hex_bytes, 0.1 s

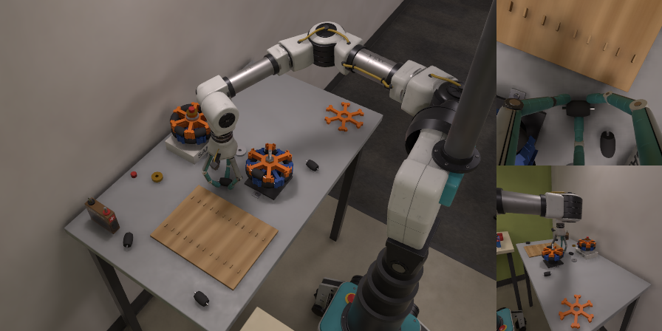R -74 1114 891, 0 100 0, -73 0 68, 30, tips 0 -22 199, 18 9 200, -20 11 200. Base. Camera 1931, 0 76 65, 100 0 0

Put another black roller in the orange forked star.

7FF8017A88048027E4EBE80080080080B80D80C800800800800800800
